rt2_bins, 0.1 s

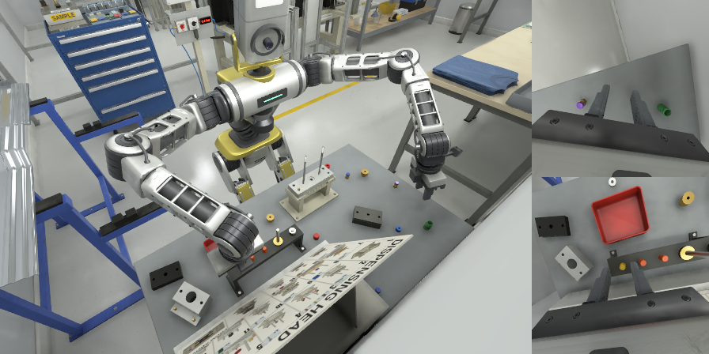R 441 -355 126, -26 0 -97, 1 100 0, 36. L 561 272 54, 13 23 -97, 86 -50 0, 38. Base. Camera 722 -428 714, -58 36 -73, 57 82 -5

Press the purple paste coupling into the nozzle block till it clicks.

0 128 128 128 128 128 128 172 128 128 128 128 128 128 167 128 128 128
